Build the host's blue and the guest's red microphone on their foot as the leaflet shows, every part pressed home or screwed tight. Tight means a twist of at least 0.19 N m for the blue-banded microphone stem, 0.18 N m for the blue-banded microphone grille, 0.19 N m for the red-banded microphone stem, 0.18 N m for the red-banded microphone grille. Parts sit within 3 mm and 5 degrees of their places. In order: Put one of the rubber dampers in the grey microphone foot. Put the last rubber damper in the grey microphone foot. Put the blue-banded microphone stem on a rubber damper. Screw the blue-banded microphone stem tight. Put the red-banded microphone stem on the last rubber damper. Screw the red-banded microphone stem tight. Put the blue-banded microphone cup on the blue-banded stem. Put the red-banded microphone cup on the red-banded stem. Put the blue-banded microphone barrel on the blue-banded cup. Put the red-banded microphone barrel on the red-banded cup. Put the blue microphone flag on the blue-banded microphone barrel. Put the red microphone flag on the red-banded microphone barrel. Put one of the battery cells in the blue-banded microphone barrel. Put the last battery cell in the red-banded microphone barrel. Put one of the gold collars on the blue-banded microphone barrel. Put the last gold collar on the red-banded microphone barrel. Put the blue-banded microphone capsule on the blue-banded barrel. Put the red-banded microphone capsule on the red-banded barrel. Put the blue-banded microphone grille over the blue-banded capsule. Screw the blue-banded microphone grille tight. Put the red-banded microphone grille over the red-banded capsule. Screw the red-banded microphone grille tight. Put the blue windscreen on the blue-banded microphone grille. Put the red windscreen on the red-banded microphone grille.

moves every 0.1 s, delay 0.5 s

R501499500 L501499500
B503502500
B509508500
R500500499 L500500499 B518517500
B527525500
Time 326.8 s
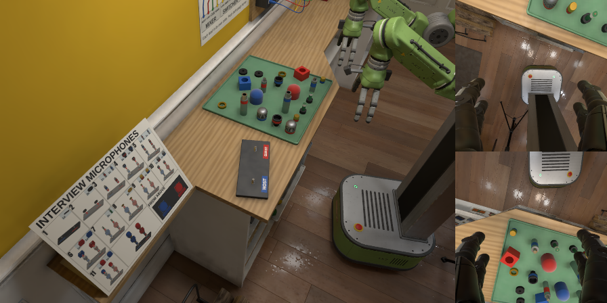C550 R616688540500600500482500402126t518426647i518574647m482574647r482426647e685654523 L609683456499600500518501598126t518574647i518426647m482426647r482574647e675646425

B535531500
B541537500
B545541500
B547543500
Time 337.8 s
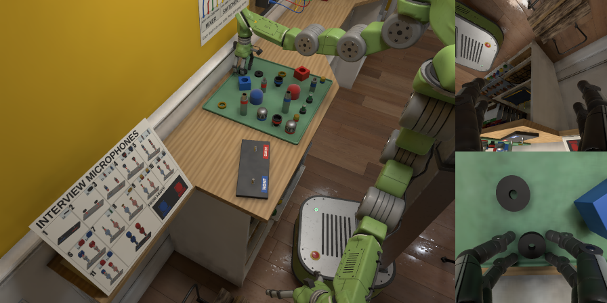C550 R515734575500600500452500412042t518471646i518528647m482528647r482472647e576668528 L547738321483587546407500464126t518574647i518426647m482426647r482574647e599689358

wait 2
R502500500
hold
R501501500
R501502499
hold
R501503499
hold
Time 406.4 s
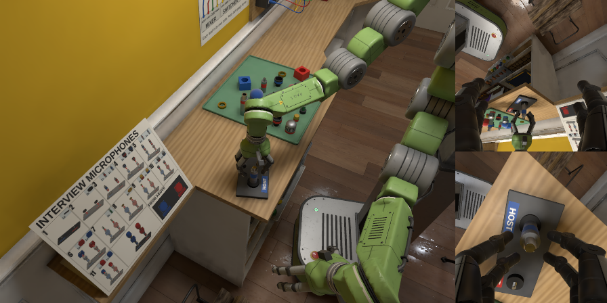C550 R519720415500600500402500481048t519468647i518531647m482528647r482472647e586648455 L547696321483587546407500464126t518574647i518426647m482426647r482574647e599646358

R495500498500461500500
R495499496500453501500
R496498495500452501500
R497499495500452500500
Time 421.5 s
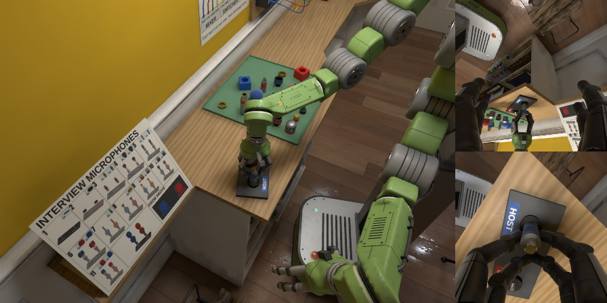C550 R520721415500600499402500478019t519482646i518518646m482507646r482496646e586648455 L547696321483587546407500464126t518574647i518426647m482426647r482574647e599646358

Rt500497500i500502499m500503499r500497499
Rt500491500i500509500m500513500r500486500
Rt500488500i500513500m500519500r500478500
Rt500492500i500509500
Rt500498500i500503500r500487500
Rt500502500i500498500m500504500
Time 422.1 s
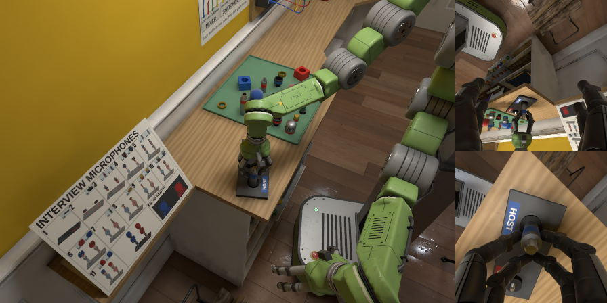C550 R520722415500600499402500478025t519479646i518520646m482510646r482494646e586648455 L547696321483587546407500464126t518574647i518426647m482426647r482574647e599646358

hold
R500500501500495500500i500499500
R499500500500486500500
R497499499500473501500
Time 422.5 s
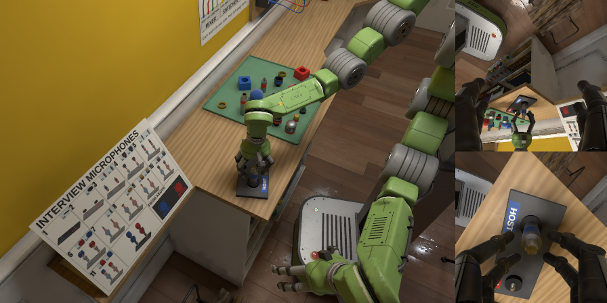C550 R520721415500600499402500478046t519469647i518531646m482528646r482473646e586648455 L547696321483587546407500464126t518574647i518426647m482426647r482574647e599646358

R496499498500461501500
R496499497500454500500
R496498495500452500500
R497498494500452500500
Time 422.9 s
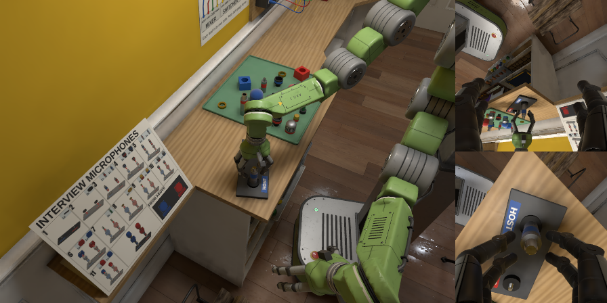C550 R519722415500600500405500469042t519471647i518529646m482529646r482471646e585647455 L547696321483587546407500464126t518574647i518426647m482426647r482574647e599646358

R498499494500452500500
R500499494500452500500
R501498493500452501500
R503499494500451501500
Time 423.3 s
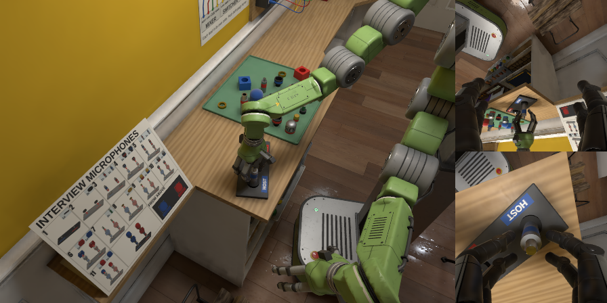C550 R517722413500600500443500418042t519471647i518529646m482529646r482471646e583644453 L547696321483587546407500464126t518574647i518426647m482426647r482574647e599646358

R504499494500451500500
R506499495500452500500
R506498495500452501500
R507499496500452500500
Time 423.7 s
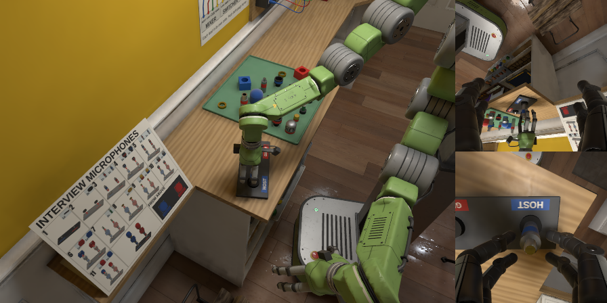C550 R517721410500600500511500401042t519471647i518529646m482529646r482471646e581641450 L547696321483587546407500464126t518574647i518426647m482426647r482574647e599646358

R508499498500452500500
R509499499500452500500
R509499500500452501500
R508499501500452501500
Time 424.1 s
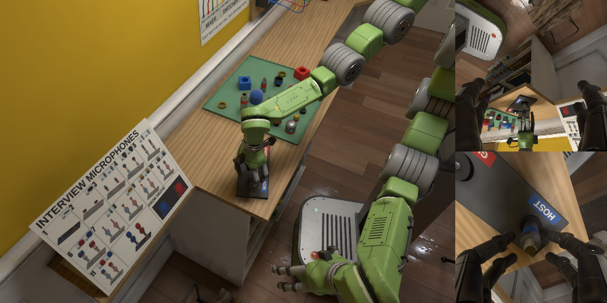C550 R518721408500600500574500433042t519471647i518529646m482529646r482471646e581641449 L547696321483587546407500464126t518574647i518426647m482426647r482574647e599646358

R509500503500452500500
R508499504500452500500
R507499505501451500500
R507499506501451500500
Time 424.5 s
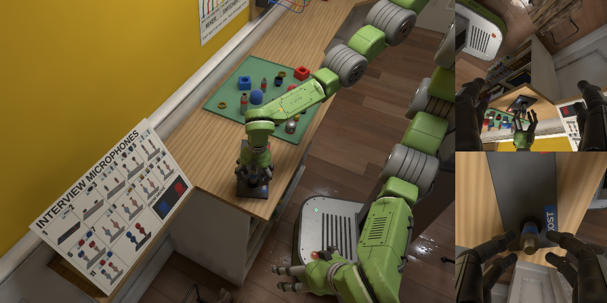C550 R521721407499600500600501498042t519471647i518529646m482529646r482471646e584642449 L547696321483587546407500464126t518574647i518426647m482426647r482574647e599646358

R506499506500452500500
R505499507500452500500
R503499508500452500500
R502500509500452500500
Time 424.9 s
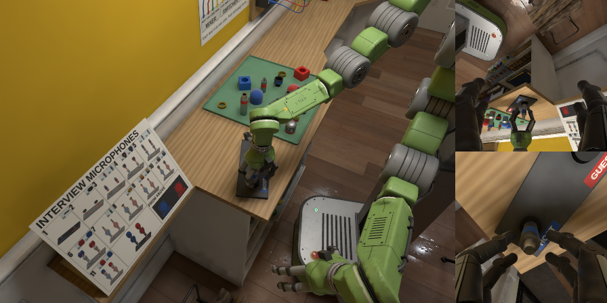C550 R524721408500600500576500565042t519471647i518529646m482529646r482471646e587644451 L547696321483587546407500464126t518574647i518426647m482426647r482574647e599646358

R501500509500452500500
R499499508500452500500
R498499507500452500500
R497499507500452500500
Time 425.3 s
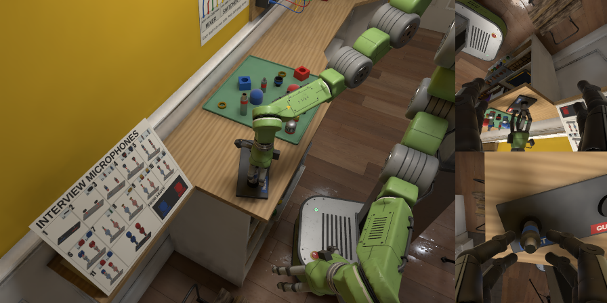C550 R525721411499600500514500599042t519471647i518529646m482529646r482471646e589645453 L547696321483587546407500464126t518574647i518426647m482426647r482574647e599646358

R496499506500452501500
R495499505500457501500
R496499504500466500500
R498498502500479500500
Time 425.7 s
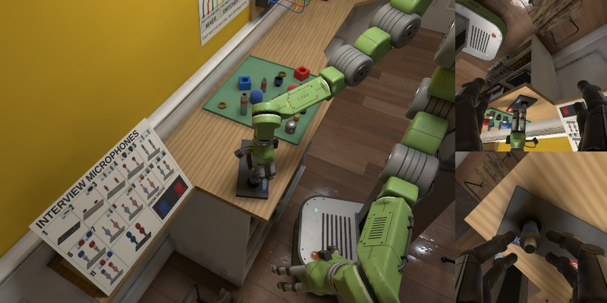C550 R524721414500600500445500584042t519471647i518529646m482529646r482471646e589645455 L547696321483587546407500464126t518574647i518426647m482426647r482574647e599646358

R500499501500491500500
hold
hold
R501499501
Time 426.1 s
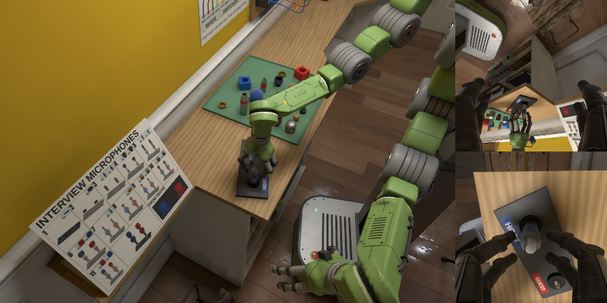C550 R522721415500600499407500536042t519471647i518529646m482529646r482471646e587643455 L547696321483587546407500464126t518574647i518426647m482426647r482574647e599646358

Rt500505500i500496500m500496500r500505500
hold
Rt500505500i500496500m500496500
Rt500505500i500496500m500496500r500505500
Rt500505500i500496500m500496500r500504500
Rt500505500i500496500m500496500r500504500
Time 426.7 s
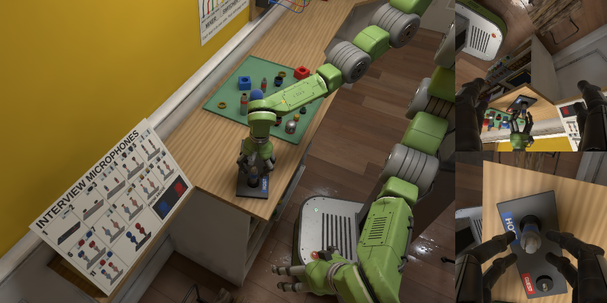C550 R522721415500600499404500528042t519471647i518529646m482529646r482471646e587643455 L547696321483587546407500464126t518574647i518426647m482426647r482574647e599646358

Rt500505500i500496500m500496500r500504500
Rt499500500i500496500m500496500r500504500
Rt500499499i500496500m500496500r500504500
Ri500499500m500496500r500504500
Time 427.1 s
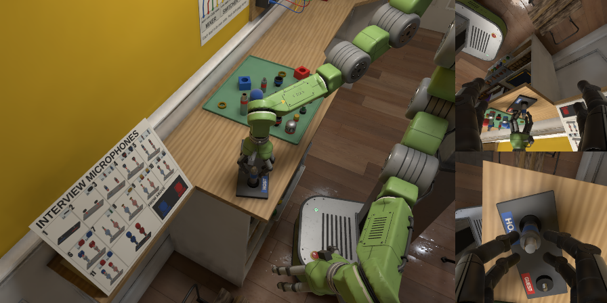C550 R522721415500600499404500528030t519478647i518524646m482524646r482477646e587643455 L547696321483587546407500464126t518574647i518426647m482426647r482574647e599646358

Ri500501500m500496500r500504500
Rt500499500m500496500r500504500
Rm500496500r500504500
Rm500496500r500504500
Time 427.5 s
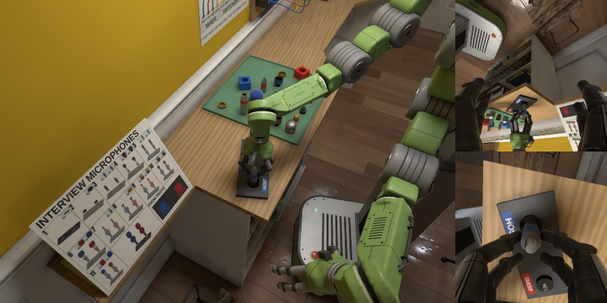C550 R522721415500600499404500528023t518481647i518520646m482519646r482482646e587643455 L547696321483587546407500464126t518574647i518426647m482426647r482574647e599646358

R502499500500502500500m500496500r500505500
R502499500500506500500m500496500r500505500
R503499500500511500500m500496500r500505500
R504499500500516500500m500496500r500505500
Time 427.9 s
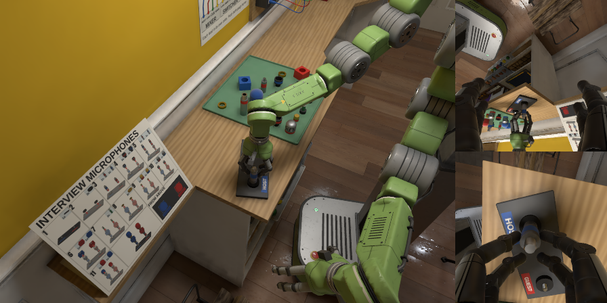C550 R522721415500600499404500528025t519479646i518520647m482515646r482486646e587643455 L547696321483587546407500464126t518574647i518426647m482426647r482574647e599646358

R504499500500519500500m500496500r500504500
R504499499500520501500m500496500
R504499499500520500500t500504499i500493498m500494497r500507497
R504499499500520500500t500511496i500483494m500484492r500516491
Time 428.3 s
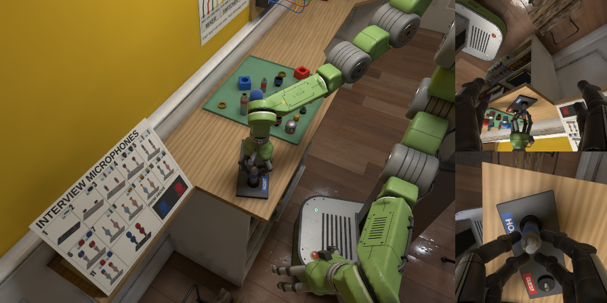C550 R522721415500600500406500534026t518479646i518521647m482510646r482491647e587643455 L547696321483587546407500464126t518574647i518426647m482426647r482574647e599646358

R502499499500515500500t500504501i500500501m500497500r500502500
Rt500503500i500495499m500494498r500507497
Rt500509497i500485495m500484492r500517492
Rt500516492i500475488m500475485r500526484
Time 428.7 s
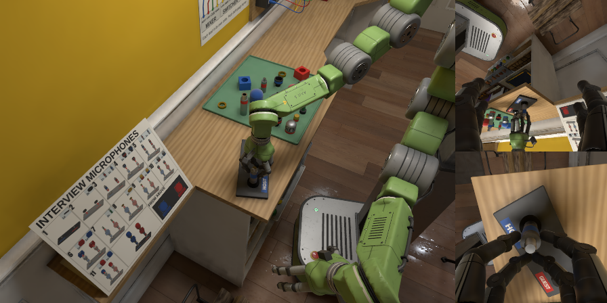C550 R523721415499600500419499559026t518479646i518521646m482507647r482494647e588644455 L547696321483587546407500464126t518574647i518426647m482426647r482574647e599646358

Rt500516492i500475488m500475485r500526484
R502500500499505500500t500517493i500475488m500474485r500527484
R503500499499513500500i500475489
R503501499500518500500
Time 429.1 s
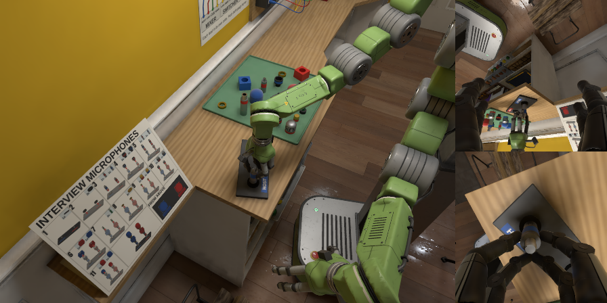C550 R523721414500600500431500572021t518481647i518518646m482507647r482494647e588644455 L547696321483587546407500464126t518574647i518426647m482426647r482574647e599646358

R503501498500519500500
R503501498500519500500
R503501498500519500500
R503501498500520500500
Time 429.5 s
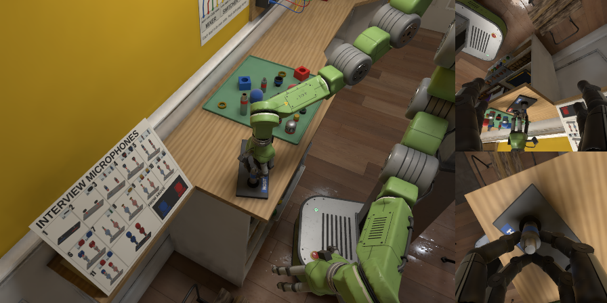C550 R524721414500600499435500576019t518482646i518517646m482506646r482496646e589645455 L547696321483587546407500464126t518574647i518426647m482426647r482574647e599646358

R502501498500520500500
R502501498500520500500
R502501498500519500500
R502501498500519499500
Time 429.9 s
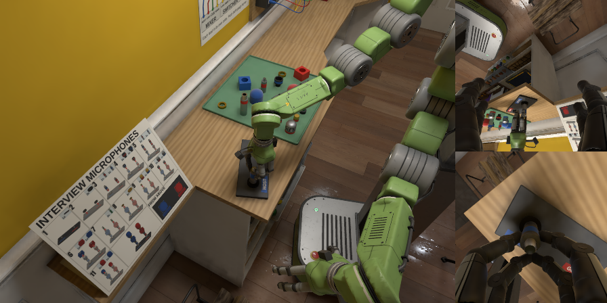C550 R524721413499600499459500591019t518482646i518517646m482506646r482496646e589645454 L547696321483587546407500464126t518574647i518426647m482426647r482574647e599646358

R501501498500520499500
R501501498500520500500
R501501498500519500500
R501501498500519500500
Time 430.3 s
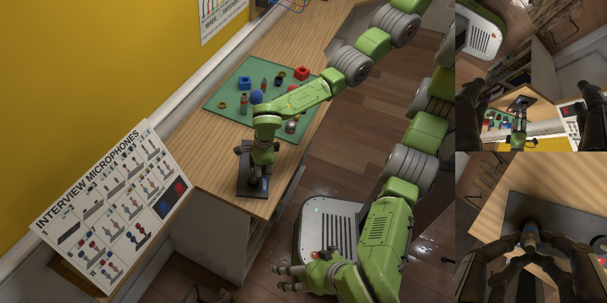C550 R525721412499600500487500599019t518482646i518517646m482506646r482496646e589646454 L547696321483587546407500464126t518574647i518426647m482426647r482574647e599646358

R501501498500520500500
R500501498500520500500
R500501498499519499500
R500500498499519499500
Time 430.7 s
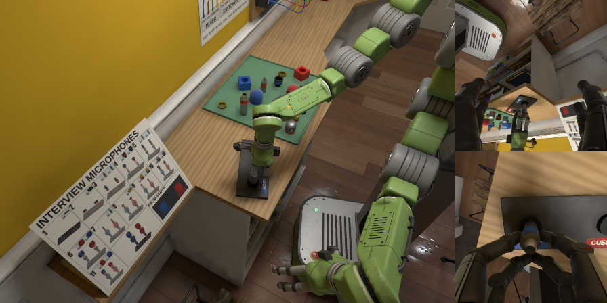C550 R525721411499600500516500599019t518482646i518517646m482506646r482496646e589645453 L547696321483587546407500464126t518574647i518426647m482426647r482574647e599646358

R500501498500519500500
R499501498500520500500
R499501498500520500500
R499501499500519500500
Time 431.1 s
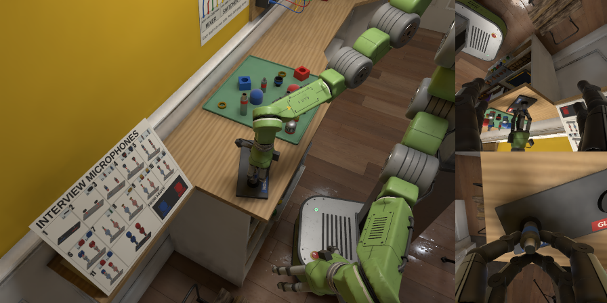C550 R525721410499600500544500590019t518482646i518517646m482506646r482496646e588645452 L547696321483587546407500464126t518574647i518426647m482426647r482574647e599646358

R499500499500519500500
R499500499499520500500
R499501499499519500500
R498501500500519500500
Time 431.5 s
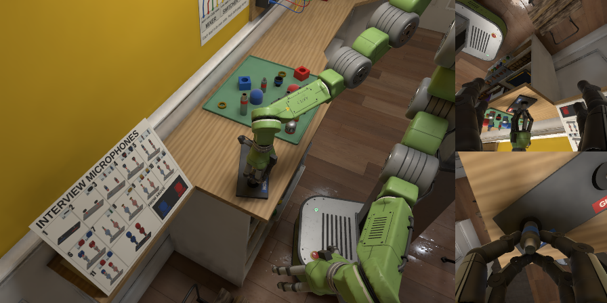C550 R524721408499600500568500573019t518482646i518517646m482506646r482496646e587644451 L547696321483587546407500464126t518574647i518426647m482426647r482574647e599646358

R498501500500519500500
R498501500500519500500
R498500500499520500500
R498500500499520500500
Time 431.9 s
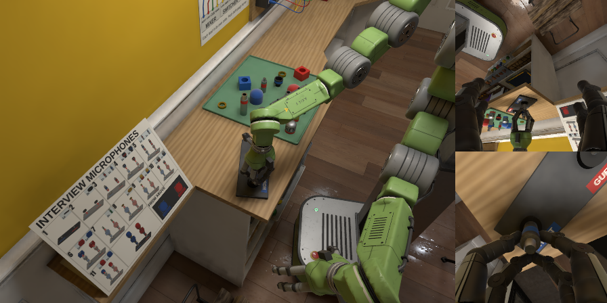C550 R523721408499600500586501550019t518482646i518517646m482506646r482496646e586644450 L547696321483587546407500464126t518574647i518426647m482426647r482574647e599646358

R498501501500519500500
R498501501500519500500
R498500501500520500500
R498500501500519500500
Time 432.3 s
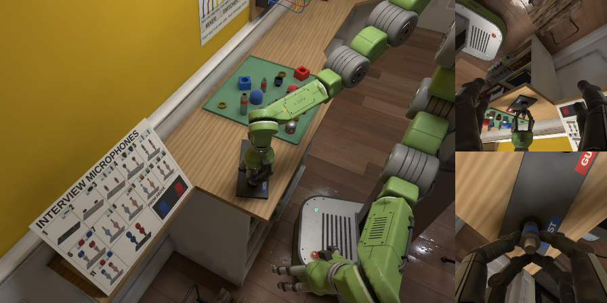C550 R522721407499600500597500524019t518482646i518517646m482506646r482496646e584643450 L547696321483587546407500464126t518574647i518426647m482426647r482574647e599646358

R498501502499519500500
R498501502499519500500
R498500502500519500500
R498500502500520500500
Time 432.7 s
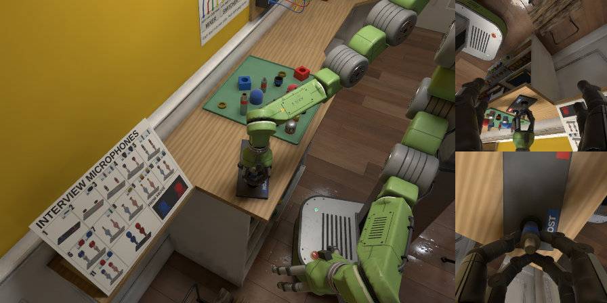C550 R521721407500600500600500495019t518482646i518517646m482506646r482496646e583642449 L547696321483587546407500464126t518574647i518426647m482426647r482574647e599646358

R498501502500520500500
R499501503499519500500
R499500503499519501500i499476489
R499500503500520500500
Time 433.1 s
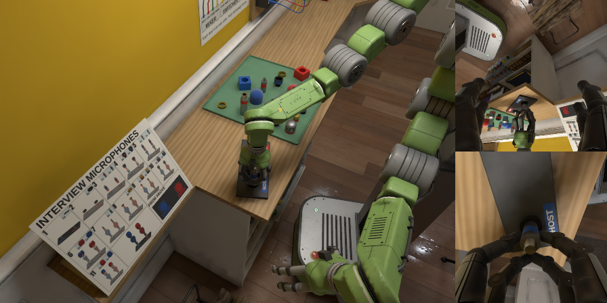C550 R520721407500600500594500467019t518482646i518517646m482506646r482496646e582641449 L547696321483587546407500464126t518574647i518426647m482426647r482574647e599646358

R499501503500520500500
R499501503500519500500
R499500504500519500500
R500500504499519500500
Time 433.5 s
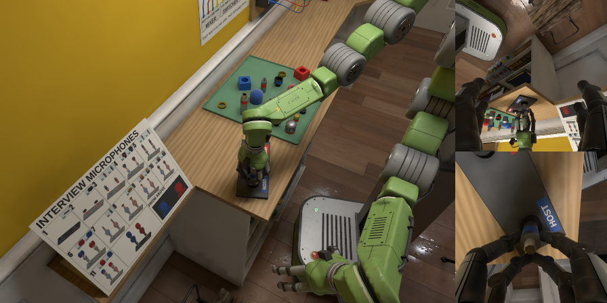C550 R519721407500600500580500441019t518482646i518517646m482506646r482496646e581641449 L547696321483587546407500464126t518574647i518426647m482426647r482574647e599646358

R500500504499519501500i499476489
R500500504500520501500i499476489
R500501504500520500500i499476489
R500501504500519500500i499476489
